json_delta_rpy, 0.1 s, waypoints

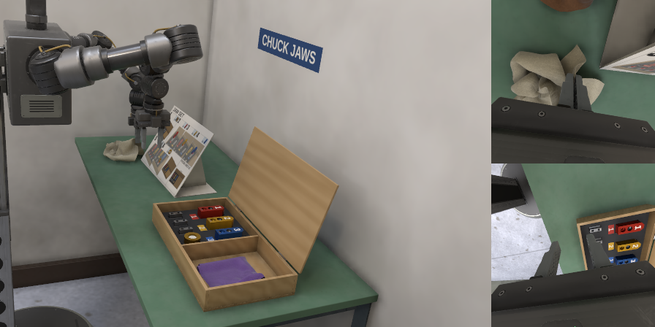R 399 -160 283, 0 0 -100, 100 1 0, 45. L 511 453 82, 1 1 -100, -4 -100 -1, 2. Base. Camera -77 -1770 880, 44 83 -35, 90 -43 12

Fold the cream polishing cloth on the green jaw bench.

{"right": {"position": {"x": -0.1, "y": 0.9, "z": 0.0}, "rotation": {"roll": 0.0, "pitch": 0.4, "yaw": 0.5}}, "left": {"position": {"x": -6.9, "y": -1.7, "z": 10.6}, "rotation": {"roll": -0.6, "pitch": 0.4, "yaw": -0.5}}}
